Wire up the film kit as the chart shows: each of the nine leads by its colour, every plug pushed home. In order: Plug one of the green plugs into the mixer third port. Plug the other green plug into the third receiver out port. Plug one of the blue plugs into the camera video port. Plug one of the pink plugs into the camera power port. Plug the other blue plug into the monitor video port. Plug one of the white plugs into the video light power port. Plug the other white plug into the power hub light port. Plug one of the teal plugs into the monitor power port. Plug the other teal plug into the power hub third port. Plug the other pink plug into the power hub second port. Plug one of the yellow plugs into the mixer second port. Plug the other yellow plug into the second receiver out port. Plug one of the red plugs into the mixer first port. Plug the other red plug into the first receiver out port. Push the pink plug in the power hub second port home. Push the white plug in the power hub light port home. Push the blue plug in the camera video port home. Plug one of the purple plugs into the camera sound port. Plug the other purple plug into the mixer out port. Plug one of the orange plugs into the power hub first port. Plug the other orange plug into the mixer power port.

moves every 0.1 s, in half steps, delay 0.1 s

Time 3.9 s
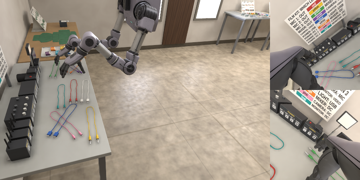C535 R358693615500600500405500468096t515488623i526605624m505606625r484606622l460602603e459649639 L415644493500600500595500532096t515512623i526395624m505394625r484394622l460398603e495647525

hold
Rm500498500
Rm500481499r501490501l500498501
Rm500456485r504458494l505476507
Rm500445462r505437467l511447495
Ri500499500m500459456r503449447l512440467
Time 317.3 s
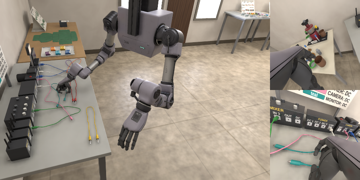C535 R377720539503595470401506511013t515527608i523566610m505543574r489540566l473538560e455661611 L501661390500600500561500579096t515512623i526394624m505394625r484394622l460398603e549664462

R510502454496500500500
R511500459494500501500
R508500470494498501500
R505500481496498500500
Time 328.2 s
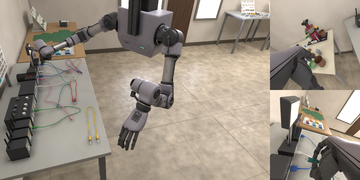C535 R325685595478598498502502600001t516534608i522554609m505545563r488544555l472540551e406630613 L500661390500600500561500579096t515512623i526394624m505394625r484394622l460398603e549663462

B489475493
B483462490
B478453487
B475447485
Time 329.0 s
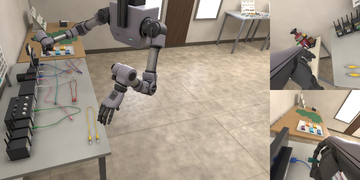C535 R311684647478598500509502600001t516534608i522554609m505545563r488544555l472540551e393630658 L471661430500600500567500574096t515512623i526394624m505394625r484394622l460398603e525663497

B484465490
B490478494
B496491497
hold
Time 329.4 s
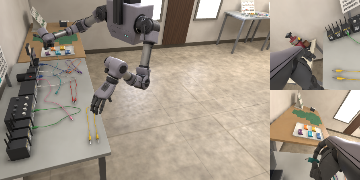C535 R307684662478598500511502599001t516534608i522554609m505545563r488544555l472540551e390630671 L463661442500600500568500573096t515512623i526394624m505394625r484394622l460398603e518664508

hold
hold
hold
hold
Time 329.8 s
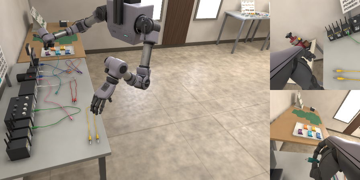C535 R308685661478598500511502599001t516534608i522554609m505545563r488544555l472540551e390630671 L463661441500600500568500573096t515512623i526394624m505394625r484394622l460398603e519663507

hold
R501508495501498502500
R505516488500498504500
R509528481499496505500
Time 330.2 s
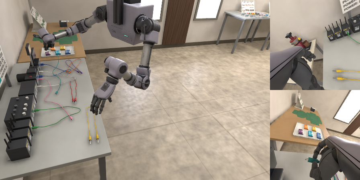C535 R308686660477597500510502599001t516534608i522554609m505545563r488544555l472540551e391632670 L463661441500600500568500573096t515512623i526394624m505394625r484394622l460398603e519663507

R510538478498494508500
R510546473499492510500
R508552470497492511500
R508554465497492511500t502509496r500499501
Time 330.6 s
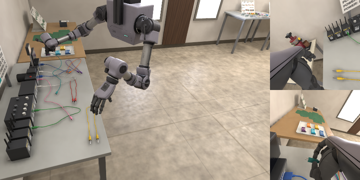C535 R310696654471596497505504600001t516534608i522554609m505545563r488544555l472540551e396640667 L463661441500600500568500573096t515512623i526394624m505394625r484394622l460398603e518664508

R506552466497492511500
R506552466497492511500t502508496
R507552468497494511500t502509496
R503554466498496508500
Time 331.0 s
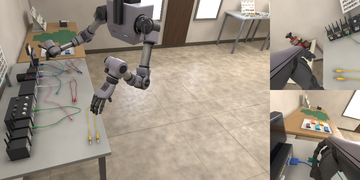C535 R311707647464593494499507600001t516534608i522554609m505545563r488543556l472540551e402650660 L463661441500600500568500573096t515512623i526394624m505394625r484394622l460398603e518663508

R498552464497496506500
R490544467
R486534471t502511494i499491494
R486524476502500499500t503513493i499489493
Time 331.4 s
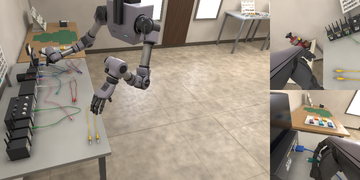C535 R309717640461592492497508600001t515534608i522554609m505545563r488543556l472540551e403657648 L463661441500600500568500573096t515512623i526394624m505394625r484394622l460398603e518664508

R491518484t503515492i499487492
R495510491t503510495i500491495m500500499r500501499
R499502498t502508496i499493496
hold
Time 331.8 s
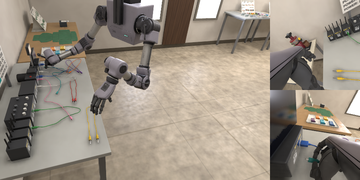C535 R308719637462592492497507600001t515534608i522554609m505545562r488544555l472540551e402658643 L463661441500600500568500573096t515512623i526394624m505394625r484394622l460398603e518663508

hold
Rm500500501
hold
hold
R495498499500498500500
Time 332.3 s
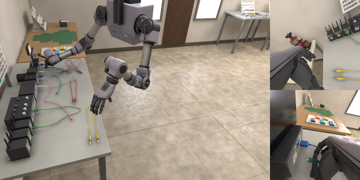C535 R308719637462592492497507600001t515534608i522554609m505545563r488544555l472540551e402658643 L463661441500600500568500573096t515512623i526394624m505394625r484394622l460398603e519663507

R487496498501496497500
R485496497501496497500
R485496495501496497500
R490498494501494497500
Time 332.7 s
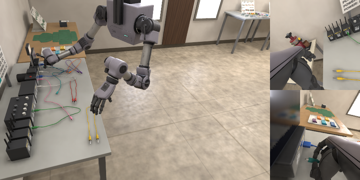C535 R305719637464593492494507600001t515534608i522554609m505545563r488544555l472540551e400657641 L463661441500600500568500573096t515512623i526394624m505394625r484394622l460398603e519663507

R490500494501494497500
R489500497501496497500
R489500497502496499500
R494500497
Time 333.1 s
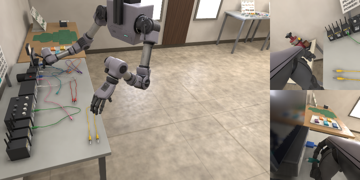C535 R303719636466594491491506599001t515534608i522554609m505545563r488544555l472540551e399656639 L463661441500600500568500573096t515512623i526394624m505394625r484394622l460398603e519663508

R499500498500498500500
hold
hold
hold
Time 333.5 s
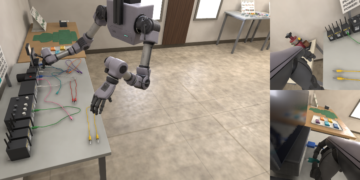C535 R303719636466594491490506599001t515534608i522554609m505545563r488544555l472540551e399656639 L463661441500600500568500573096t515512623i526394624m505394625r484394622l460398603e519663508

hold
R498500501
R498500504
hold
R498500501
hold
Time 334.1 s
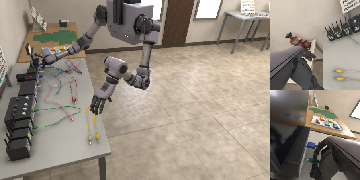C535 R302719636466594491490506599001t515534608i522554609m505545563r488544555l472540551e398656639 L463661441500600500568500573096t515512623i526394624m505394625r484394622l460398603e519663507

R497500499
R497502499
R496500500
R496500500
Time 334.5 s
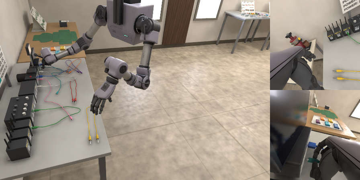C535 R302719636466594491490506599001t515534608i522554609m505545563r488544555l472540551e398656638 L463661441500600500568500573096t515512623i526394624m505394625r484394622l460398603e519663507

R496500500
R497500499
R496500498
R495500499
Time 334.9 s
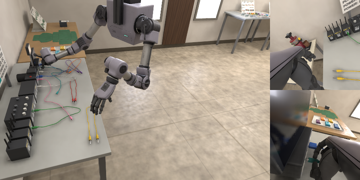C535 R301719636466594491490506599001t515534608i522554609m505545563r488544555l472540551e397656637 L463661441500600500568500573096t515512623i526394624m505394625r484394622l460398603e519663508

hold
R495498499
Rt503510495i499492495r500499501
R494498497t504512494i499490494
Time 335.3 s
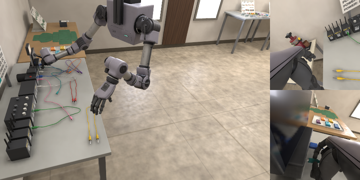C535 R300719636466594491490506599001t514534608i522554609m505545563r488543555l472540551e397656637 L463661441500600500568500573096t515512623i526394624m505394625r484394622l460398603e519663508

Rt504514493i499488493
R497498499t505516491i499486491
R499498498t505517490i499485490
hold
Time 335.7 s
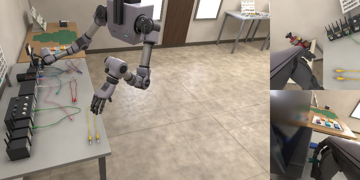C535 R300719636466594491490506599000t514535608i522554609m505545563r488543556l472540551e396656637 L463661441500600500568500573096t515512623i526394624m505394625r484394622l460398603e519663508

hold
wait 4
R496500498500502500500
R495500496
hold
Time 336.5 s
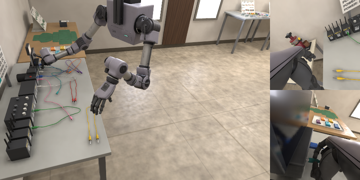C535 R300719636466594491491506599000t514535608i522554609m505545563r488543556l472540551e396656636 L464661441500600500568500573096t515512623i526394624m505394625r484394622l460398603e519663507

R492498495
hold
R491496493500502500500
R490496494
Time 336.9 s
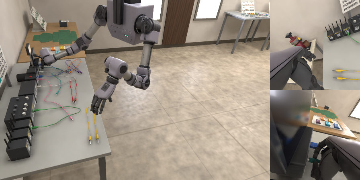C535 R300719636466594491491506599000t514535607i522554609m505545563r488543556l472540551e396655635 L464661441500600500568500573096t515512623i526394624m505394625r484394622l460398603e519663508

Rt507517490i499484489
R490496494498500501500
hold
R487496494
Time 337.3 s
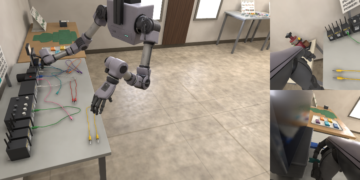C535 R300719635466594492492506600000t513535607i522554609m505545563r488543556l472540551e395655634 L464661441500600500568500573096t515512623i526394624m505394625r484394622l460398603e519663508

R485494495
R484494493
hold
R483492491
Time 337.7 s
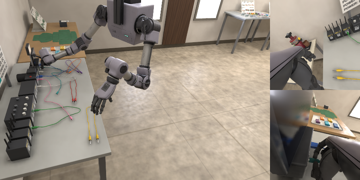C535 R300719635466594492492506600000t513535607i522554609m505545563r488543556l472540551e395655634 L464661441500600500568500573096t515512623i526394624m505394625r484394622l460398603e519663507

R481492491
hold
R495496499500500500500t505516492
hold
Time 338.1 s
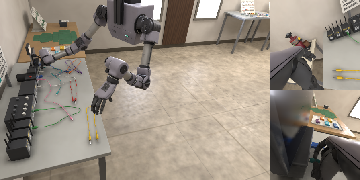C535 R299719635466594492492506600000t513535607i522554609m505545563r488543556l472540551e395655634 L464661441500600500568500573096t515512623i526394624m505394625r484394622l460398603e519663507

R494498497500500500500
hold
hold
hold
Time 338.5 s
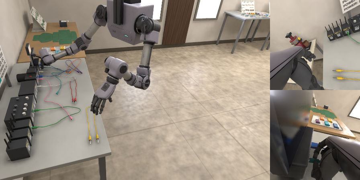C535 R299719635466594492492506600000t513535607i522554609m505545563r488543556l472540551e395655634 L464661441500600500568500573096t515512623i526394624m505394625r484394622l460398603e519663507

hold
R495496496
R495494496
hold
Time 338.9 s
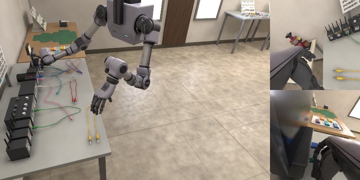C535 R300719635466594492493506600000t513536608i522554609m505545563r488543556l472540551e395655634 L464661441500600500568500573096t515512623i526394624m505394625r484394622l460398603e519664508

hold
R492496495
R491494493
R490494494
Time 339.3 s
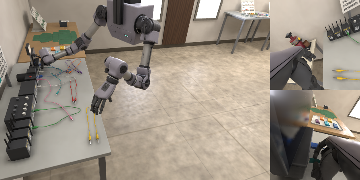C535 R300719635467594492493506600000t513536608i522554609m505545563r488543556l472540551e395655634 L464661441500600500568500573096t515512623i526394624m505394625r484394622l460398603e518663507

hold
R489494493
R487494494
R487492494
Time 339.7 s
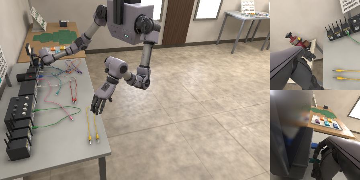C535 R299719635467594492493506600000t512536607i522554609m505545563r488543556l472540551e394655633 L464661441500600500568500573096t515512623i526394624m505394625r484394622l460398603e519663507

R486492492
R486492492
R483492491
hold
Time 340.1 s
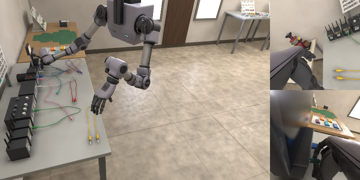C535 R299719636467594492493506600000t511536607i522554609m505545563r488543556l472540551e394654633 L464661441500600500568500573096t515512623i526394624m505394625r484394622l460398603e519663508

R483492491
R482492490
R482494490
R494496497500500500500
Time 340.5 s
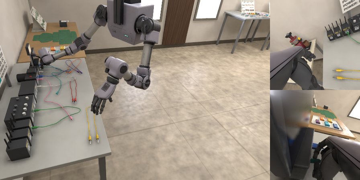C535 R299719635467594492493506600000t510537607i522554609m505545563r488543556l472540551e394654632 L464661441500600500568500573096t515512623i526394624m505394625r484394622l460398603e519663508

R495494496
Rt509515492
hold
hold
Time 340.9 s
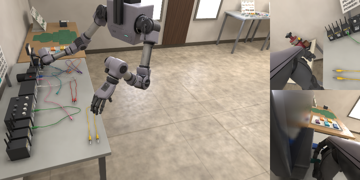C535 R299718635467594492493506600000t511537607i522554609m505545563r488543556l472540551e394654633 L464661441500600500568500573096t515512623i526394624m505394625r484394622l460398603e519663507

hold
R496496493499498503500
R499498494
R500502496
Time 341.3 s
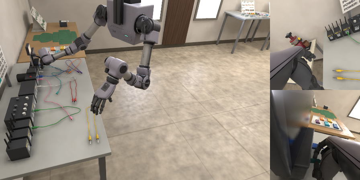C535 R299718635467594492492506600000t511536607i522554609m505545563r488543556l472540551e395655634 L464661441500600500568500573096t515512623i526394624m505394625r484394622l460398603e519663507

R500502496
hold
hold
hold
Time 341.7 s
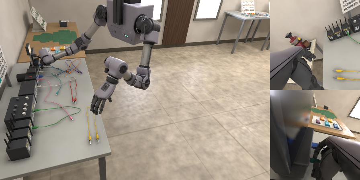C535 R299719635466594492492506600000t512536608i522555609m505545563r488543556l472540551e395655634 L463661441500600500568500573096t515512623i526394624m505394625r484394622l460398603e519663507

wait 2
R498498497
R497496495
R494496494
R494496494
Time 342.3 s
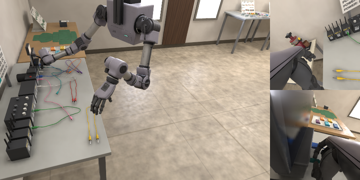C535 R299719635467594492492506600000t513536608i522555609m505545563r488543556l472540551e395655633 L464661441500600500568500573096t515512623i526394624m505394625r484394622l460398603e519663508

R494496494498500501500
hold
hold
R491496493
R492496491
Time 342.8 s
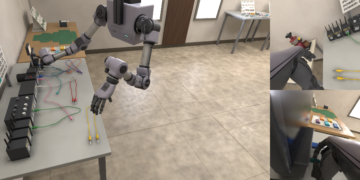C535 R299719635467594492493506600000t513536608i522555609m505545563r488543556l472540551e395655633 L464661441500600500568500573096t515512623i526394624m505394625r484394622l460398603e519663507

R489494490
R489494490
hold
hold
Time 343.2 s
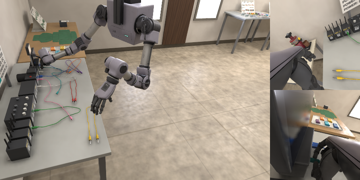C535 R299719634467594492493506600000t513536608i522555609m505545563r488543556l472540551e394655633 L464661441500600500568500573096t515512623i526394624m505394625r484394622l460398603e519663508

R488494491
R485492490
hold
R485492490
Rt507516491i499483487
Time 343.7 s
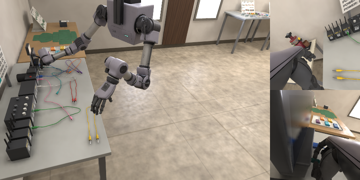C535 R298718634467594492493506600000t513536608i522555610m505545563r488543556l472540551e394654632 L464661441500600500568500573096t515512623i526394624m505394625r484394622l460398603e519663508

hold
hold
R493496492
R494496494
R496498498
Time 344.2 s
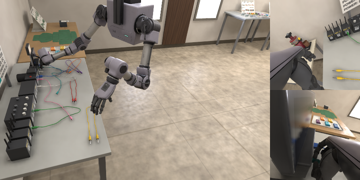C535 R298718634467594492493506600000t513536608i522555610m505545563r488543556l472540551e394654632 L464661441500600500568500573096t515512623i526394624m505394625r484394622l460398603e519663507

R499500498
R502500499
R503500501
R503502501
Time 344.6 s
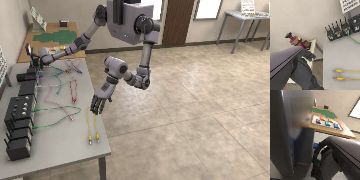C535 R298718634466594491492506599000t514536608i522555609m505545563r488543556l472540551e394655633 L463661441500600500568500573096t515512623i526394624m505394625r484394622l460398603e519663507

hold
R503500501t506515492i499485489
Rt505510495i499489492m500500499r500501499
Rt505507496i499491494
Rt505509495i499489493
Rt505512494i499488492
Rt504510495i499490493
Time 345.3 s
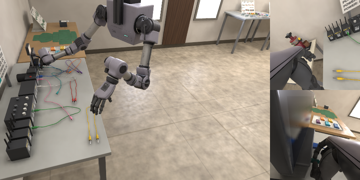C535 R298718634466594491492506599000t515535608i522554609m505545562r488544555l472540551e395655633 L463661441500600500568500573096t515512623i526394624m505394625r484394622l460398603e519663507

Rt503509496i499491494
Rt501503499i500497498
Rt500499500i500501500
hold
Rt500499500i500501500
Rt500499500i500501500
Rt500497500i500503500
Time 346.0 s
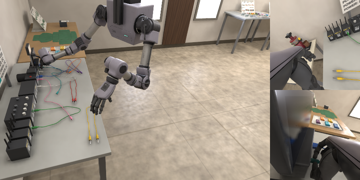C535 R299718634466594491492506600003t514533608i522556610m505545562r488544555l472540551e395655634 L463661441500600500568500573096t515512623i526394624m505394625r484394622l460398603e519663508

Rt501492501i501509500m500499504r500498503l500499502
Ri501509500m500499506r500497506l501498505
Rt501497500i501506500r500498507l501498506
Rt500501499m500500506r500498506l500498505
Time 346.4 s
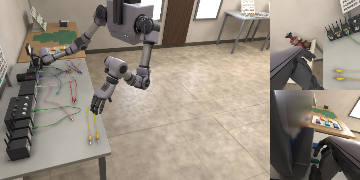C535 R299718634466594491492506600014t515526609i523565610m505544567r489541561l473538555e395655634 L463661441500600500568500573096t515512623i526394624m505394625r484394622l460398603e519663507

Rm500500506r500499505l500499504
Rt500501500i500499500
Rm500499503r500500502l500500502
hold
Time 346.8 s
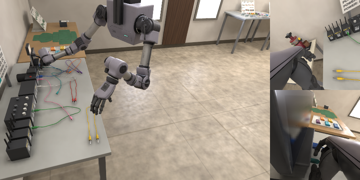C535 R299718634466594491492506600011t515528608i522565610m505544573r489540566l473537559e395655634 L463661441500600500568500573096t515512623i526394624m505394625r484394622l460398603e519663507

hold
R501488502t500499500i500502500
R503472505500502500500
R507456508
R513448506500498500500
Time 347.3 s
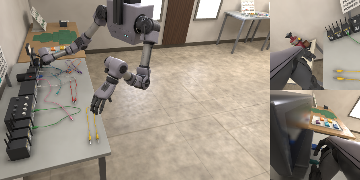C535 R299714635466594492493506600013t515527608i523566610m505543574r489540566l473537560e395654638 L463661441500600500568500573096t515512623i526394624m505394625r484394622l460398603e519663507

R523448500499490503500
R534452491499482503500
R549460476500474500500
R557466462501472497500
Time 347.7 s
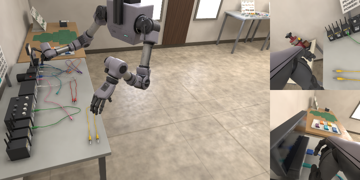C535 R305703634465593489484506599013t515527608i523567610m505543574r489540566l473537560e401653652 L463661441500600500568500573096t515512623i526394624m505394625r484394622l460398603e519663507

R562476452500470496500
R563488449501470495500
R561496446501470495500
R555502447500470493500
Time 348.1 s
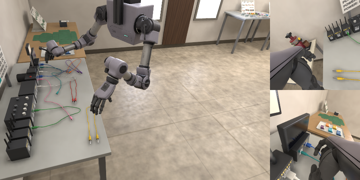C535 R319699624471594483463505593013t515527608i523567610m505543574r489540566l473537560e409655658 L463661441500600500568500573096t515512623i526394624m505394625r484394622l460398603e519663507

R543502451502470492500
R538502454502468492500
R533502457500468493500
R531504461500468496500
